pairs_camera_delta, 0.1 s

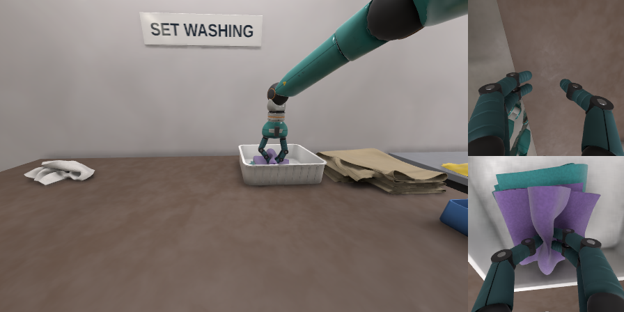R 146 14 600, -1 94 34, 100 3 -8, 9, tips 0 -13 144, 12 14 145, -12 13 145. L -524 26 119, -15 88 45, 14 -44 89, 44, tips 0 31 145, 12 -30 147, -12 -30 147. Base. Head -42 20. Camera 282, 0 -94 -34

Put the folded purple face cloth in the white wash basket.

R: position x=+0 y=-3 z=-1 grip=-9 thumb thumb_x=+0 thumb_y=+7 thumb_z=-2 index index_x=+0 index_y=-6 index_z=-2 middle middle_x=+0 middle_y=-6 middle_z=-2 | L: grip=+1 thumb thumb_x=+0 thumb_y=+0 thumb_z=+0 index index_x=+0 index_y=+1 index_z=+0 middle middle_x=+0 middle_y=+0 middle_z=+0 | base forward=+0 left=+0 turn_left=+0.0
